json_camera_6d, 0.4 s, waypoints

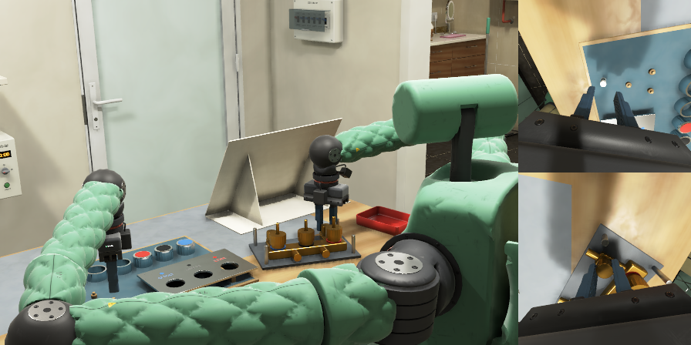R 180 146 1873, 3 96 29, 85 12 -51, 27. L -312 235 1499, 3 96 29, -23 -28 93, 35. Camera 737, -3 -96 -29
{"right": {"position": [0.180, 0.146, 1.873], "rotation": [0.521, -0.259, 0.813, 0.853, 0.124, -0.507], "gripper": 0.027}, "left": {"position": [-0.312, 0.235, 1.499], "rotation": [-0.973, 0.096, -0.210, -0.229, -0.275, 0.934], "gripper": 0.035}}

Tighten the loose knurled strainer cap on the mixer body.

{"right": {"position": [0.180, 0.146, 1.872], "rotation": [0.596, -0.254, 0.762, 0.802, 0.145, -0.579], "gripper": 0.017}, "left": {"position": [-0.312, 0.236, 1.499], "rotation": [-0.969, 0.102, -0.224, -0.244, -0.274, 0.930], "gripper": 0.035}}
